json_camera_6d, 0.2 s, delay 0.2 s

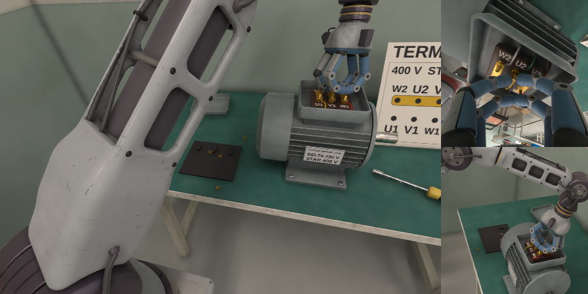R 278 -128 553, -4 92 38, 96 -7 26, 5, tips 18 -10 131, 18 11 131, -18 6 130, -18 -6 130. Base. Camera 535, -7 -73 -68
{"arm": {"position": [0.278, -0.128, 0.553], "rotation": [-0.265, -0.379, 0.887, 0.963, -0.067, 0.260], "gripper": 0.005, "thumb": [0.018, -0.010, 0.131], "index": [0.018, 0.011, 0.131], "middle": [-0.018, 0.006, 0.130], "ring": [-0.018, -0.006, 0.130]}, "base": [0.000, 0.000, 0.000]}

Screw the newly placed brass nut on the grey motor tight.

{"arm": {"position": [0.278, -0.128, 0.553], "rotation": [-0.250, -0.383, 0.889, 0.967, -0.057, 0.248], "gripper": 0.010, "thumb": [0.018, -0.013, 0.131], "index": [0.018, 0.014, 0.131], "middle": [-0.018, 0.009, 0.130], "ring": [-0.018, -0.010, 0.130]}, "base": [0.000, 0.000, 0.000]}
